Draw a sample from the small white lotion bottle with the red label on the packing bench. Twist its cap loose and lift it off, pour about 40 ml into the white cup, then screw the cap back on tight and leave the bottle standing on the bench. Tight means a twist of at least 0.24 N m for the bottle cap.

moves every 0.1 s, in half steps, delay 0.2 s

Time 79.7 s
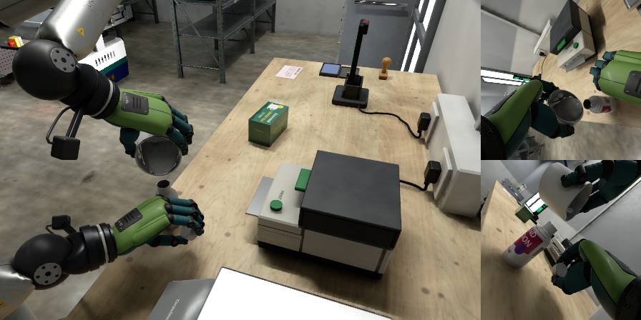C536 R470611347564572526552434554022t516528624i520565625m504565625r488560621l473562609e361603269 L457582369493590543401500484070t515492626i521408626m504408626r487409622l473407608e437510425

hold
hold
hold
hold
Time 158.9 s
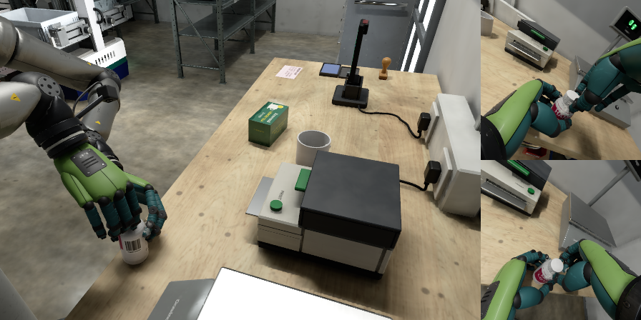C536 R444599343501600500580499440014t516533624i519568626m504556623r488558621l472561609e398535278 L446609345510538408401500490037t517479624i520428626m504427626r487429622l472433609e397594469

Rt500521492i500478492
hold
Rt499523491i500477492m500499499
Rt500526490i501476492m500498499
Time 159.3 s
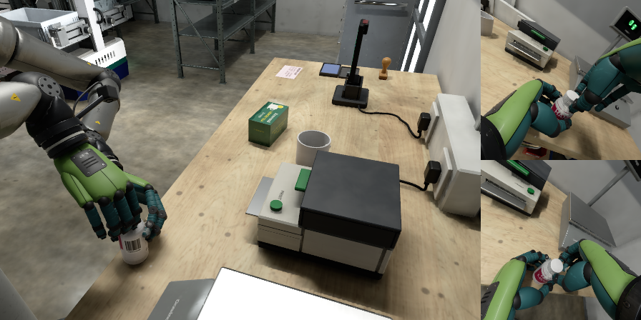C536 R444599343501600500580499440015t516533624i519567626m504558623r488558621l472561609e398535278 L446609345510538408401500489037t516479624i520428626m504427626r487429622l472433609e397594469

Rt500527489
Rt500528489i501474491m500498500r500499500l500499500
hold
Rt500526490i500475491
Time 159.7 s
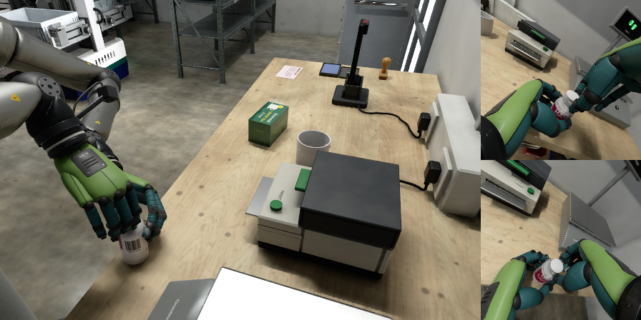C536 R444599343500600500580499440014t515533624i520567626m504556622r488558621l472561609e398535278 L446609345510538408401500489037t516479624i520428626m504427626r487429622l472433609e397594469

Rt500524491i500478493 Lt496456481m501515495
Rt499522492i501479493m500501500
Rt499520493i501480494m500502501
Rt499519494i501481494
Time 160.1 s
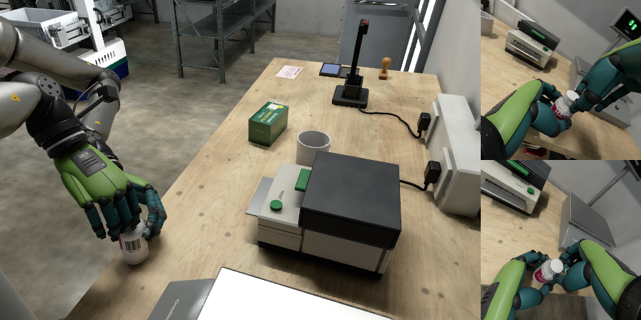C536 R444599343501600500580499440013t514533624i519567626m504555622r488557621l472560609e398535278 L446609345510538408401500489037t516479624i520428626m504427626r487429622l472433609e397594469

Rt499518494
Rt499515495i501483495m500502500
hold
hold
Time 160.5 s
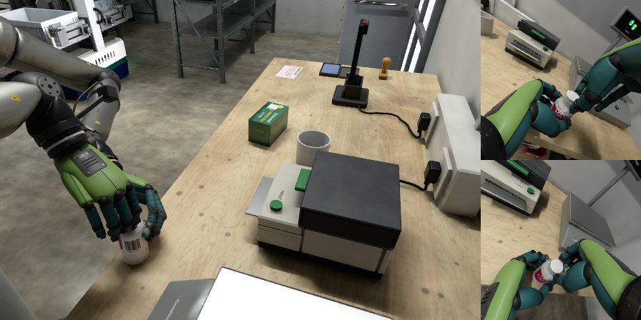C536 R444599343501600500580499440015t514532624i520567626m504557623r488557621l472560609e398535278 L446609345510538408401500489037t516479624i520428626m504427626r487429622l472433609e397594469

Rt499513496i500486496
Rt501504499i500496499m500499500
Rt504497501i499503501m500499500r500501500l500501500
Rt504497501i500504501m500501500r500502500l500502500
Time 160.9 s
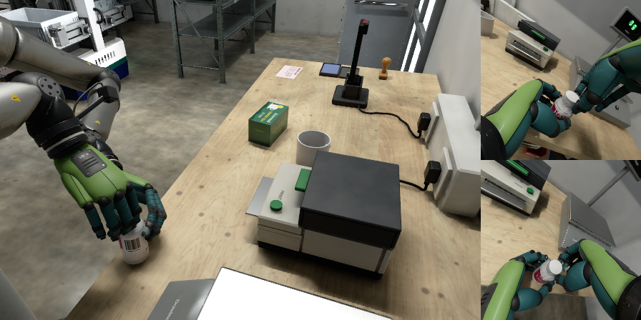C536 R445599343501600500580499440012t511534624i521564626m504558623r488557621l472560609e398535278 L446609345510538408401500489037t515479624i520428625m504427626r487429622l472433609e397594469

Rt503497500i500504500m500503500r500503500l500503500
Rt503497500i500504499m500504500r500503500l500503500
Rt504493500i500506500m500507501r500507500l500507500
Rt505492500i500503500m500508501r500510500l500510500
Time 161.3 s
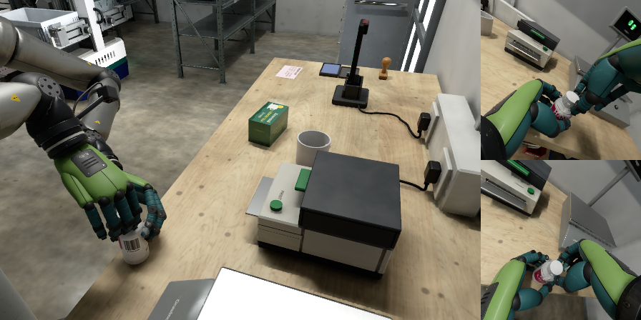C536 R445599343501600500580499440019t511530624i520569626m504560623r488560621l472562609e398535278 L446609345509538408401500490037t513479624i520429625m504426626r487428622l472433609e397594469

Rt504494500i501499500m500507502
Rt501498500 Lt501456481i500526491
Rt500499500i500500499m500504501r500504500l500503500
Rt499494500i500507499m500509500r500508500l500508500 L500506500501500498500
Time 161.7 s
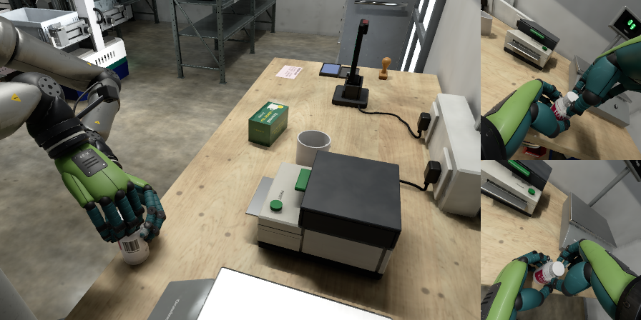C536 R445599343501600500580499441033t516522624i521571626m504568625r488570621l472572609e398535278 L446609344509538408400500490037t513479624i521429625m505426626r487428622l472433609e397594469

Rr500508500 L497506500503500497500
R500500500500496500500i500505500l501505500 L497506500502500494500
R500500503500490500500m500502500 L496508499504500493500
R500500503500482500500t500499500 L495510496505500494500t502455482r500508498
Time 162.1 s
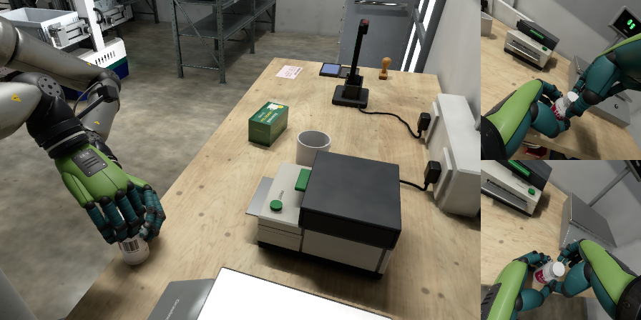C536 R445599343501600500581500441045t515517624i521577625m504577625r488578621l472580609e398535278 L446609345510539408401502490037t513479624i522429625m505426626r487428622l472433609e397594469

R502500504500478500500 L495510496505502494500
R502502501500480500500 L496510499505502494500
R500502503500486500500 L496512499
R499500502500492500500 L497512497501500498500
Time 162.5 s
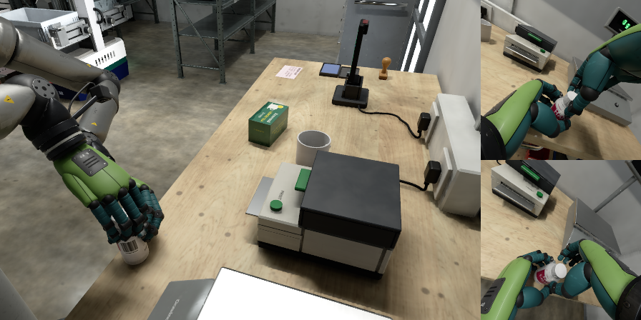C536 R445599344501600500588499452047t515516624i521578625m504578625r488579621l473580609e397535275 L445609344511541409401508491037t514479624i522429625m505426626r487428622l472433609e397595468

R500500500
hold
hold
hold
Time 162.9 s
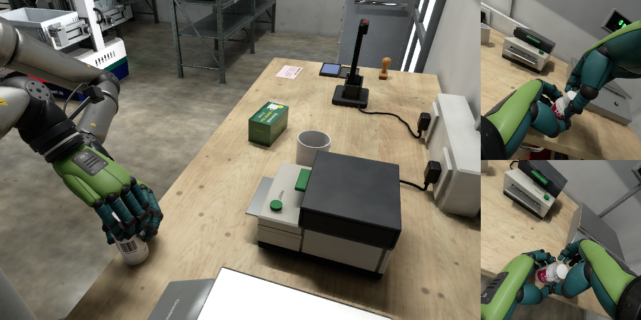C536 R445599344501600500590499457047t515516624i521578625m504578625r488579621l473580609e396535274 L445609344512541410401509491037t515479624i523429625m505426626r487428622l472433609e396595468

hold
hold
Lt501455481
hold
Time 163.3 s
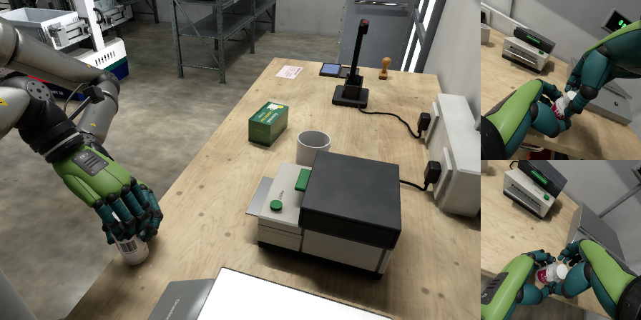C536 R445599344501600500590499457047t515516624i521578625m504578625r488579621l473580609e396535274 L445609344512541410401509491037t515479624i523429625m505426626r487428622l472433609e396595468

hold
hold
hold
hold
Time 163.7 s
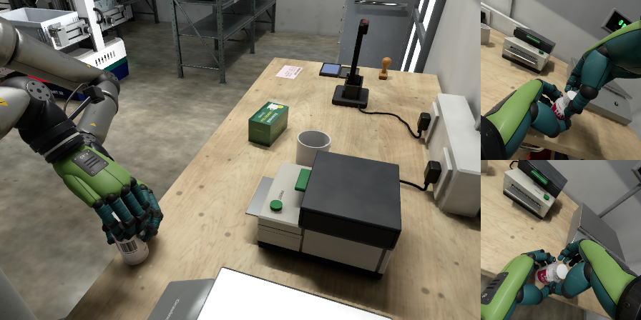C536 R445599344501600500590499457047t515516624i521578625m504578625r488579621l473580609e396535274 L445609344512541410401509491037t515479624i523429625m505426626r487428622l472433609e396595468

hold
hold
R503500500 L500512500500500503500t502455481
Rt500501500r500499500l500499500 L500512500501500506500
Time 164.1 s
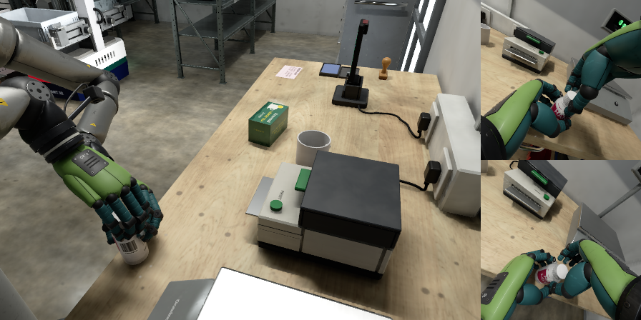C536 R445599344501600500590499457047t515516624i521578625m504578625r488579621l473580609e396535274 L445609344512541410401509491037t515479624i523429625m505426626r487428622l472433609e396595468

R504500501t500505500i500498500m500499500 L500510500499498507500
R504502501t500502500m500498500r500498500l500498500 L501510498499500507500
R504502501t500506499i500497500 L503510500499500507500
Rt500499500i500499500 L502510501501500506500
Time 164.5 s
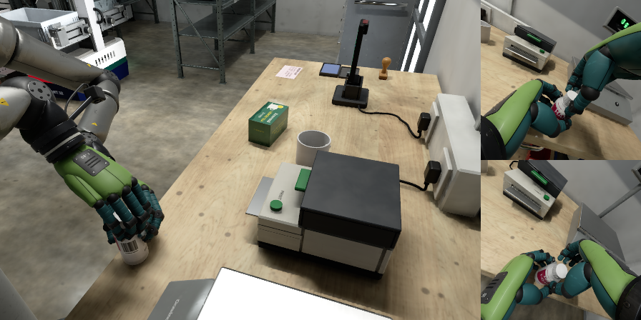C536 R445599344501600500590499457044t515518624i521577625m504578625r488578621l473580609e396535274 L445609344511541409401506491037t516479624i523429625m505427626r487429621l472433609e397595468

R502500501
Ri500501500
hold
hold
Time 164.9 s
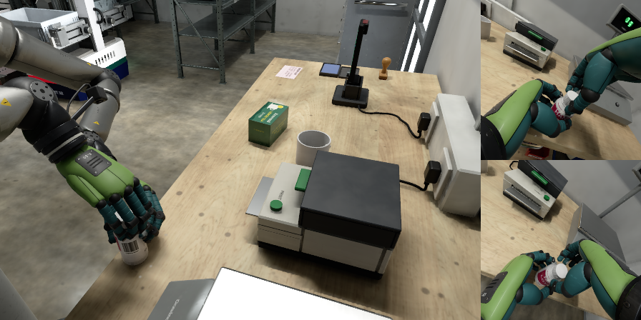C536 R446599345501600500590499457042t515518624i521575625m504576625r488577621l473578609e396535275 L446609344510541409400503491037t516479624i523429625m505427626r487429621l472433609e397594468

Rt500505500i500495500m500495500r500495500l500495500
Rt500511500i500489500m500489500r500489500l500489500
Rt500512500i500489500m500488500r500489500l500488500
Rt500511500i500489500m500489500r500489500l500489500
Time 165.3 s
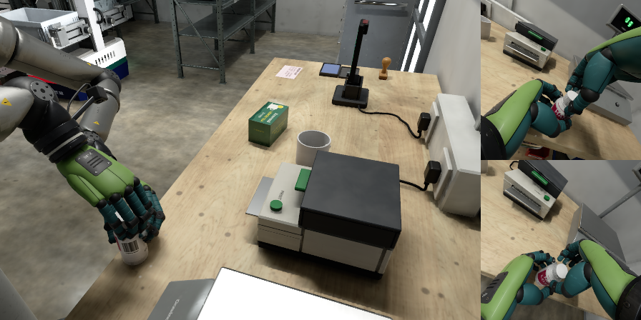C536 R446599345501600500590499457038t515520624i521573625m504573625r488574621l473575609e396535275 L446609344510541409400504491037t516479624i523429625m505427626r487429621l472433609e397594468

Rt500501499i500501500m500502500r500497500l500497500
Rt500502499m500502499
Rt500503498
Rt500507499i500496500m500496500r500496500l500497500
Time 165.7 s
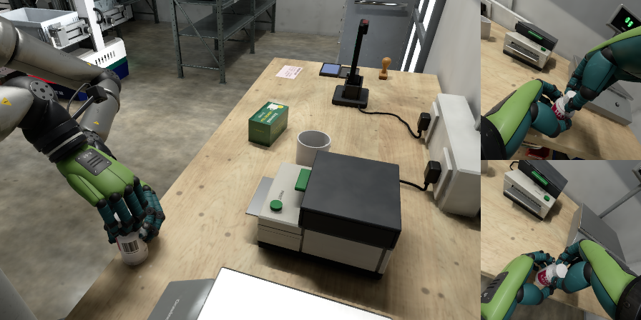C536 R446599345501600500590499457026t515525625i521566626m504567626r488563621l473564609e396535275 L446609344510541409400504491037t516479624i523429625m505427626r487429621l472433609e397594468

Rm500496500
hold
Ri500498499
Rt500505499m500498499
